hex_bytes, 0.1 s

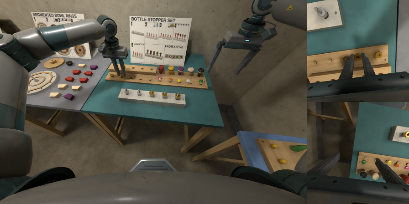R 353 323 439, -1 100 0, -99 -1 12, 128. L -206 423 541, 0 100 0, -99 0 13, 26. Base. Camera 471, 0 80 59, 100 0 0

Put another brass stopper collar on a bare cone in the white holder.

8008008008008008000008BC73D7B2800800800FFF800800800
